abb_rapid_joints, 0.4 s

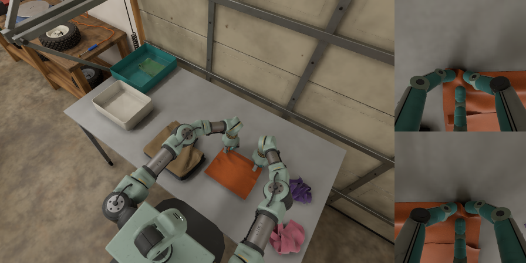R joints 91 4 -119 43 -92 82 -48, 652 -85 836, 3 0 -100, -50 -86 -1, 19, tips 0 -14 147, 15 8 147, -18 10 146. L joints 92 5 -123 44 -88 80 -49, 654 98 836, 3 0 -100, 49 -87 2, 18, tips 0 14 147, 15 -9 147, -17 -10 146. Torso joints 341. Base. Camera 30 -130 1959, 45 33 -83, 58 -81 0
T_ROB_R: MoveAbsJ [90.7,3.9,-119.4,43.2,-92.2,82.1,-47.6], vmax, fine, tool0;
T_ROB_R: g_MoveTo 18.9;
T_ROB_R: Set_thumb [0.0,-14.3,146.9];
T_ROB_R: Set_index [14.9,8.4,146.6];
T_ROB_R: Set_middle [-18.3,10.3,146.2];
T_ROB_L: MoveAbsJ [91.8,5.0,-122.7,44.3,-88.2,79.8,-48.6], vmax, fine, tool0;
T_ROB_L: g_MoveTo 17.9;
T_ROB_L: Set_thumb [0.0,14.1,147.0];
T_ROB_L: Set_index [15.0,-8.6,146.7];
T_ROB_L: Set_middle [-17.0,-9.5,146.4];
Set_torso [341.1];
Set_base [0.0,0.0,0.0];

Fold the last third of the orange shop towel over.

T_ROB_R: MoveAbsJ [90.4,3.9,-119.4,43.0,-92.3,81.9,-47.6], vmax, fine, tool0;
T_ROB_R: g_MoveTo 8.1;
T_ROB_R: Set_thumb [0.0,-11.6,146.5];
T_ROB_R: Set_index [7.8,4.4,146.7];
T_ROB_R: Set_middle [-13.7,8.2,146.4];
T_ROB_L: MoveAbsJ [91.6,5.0,-122.8,44.1,-88.3,79.6,-48.6], vmax, fine, tool0;
T_ROB_L: g_MoveTo 0.0;
T_ROB_L: Set_thumb [0.0,11.3,146.6];
T_ROB_L: Set_index [7.4,-4.4,147.0];
T_ROB_L: Set_middle [-12.2,-7.1,146.4];
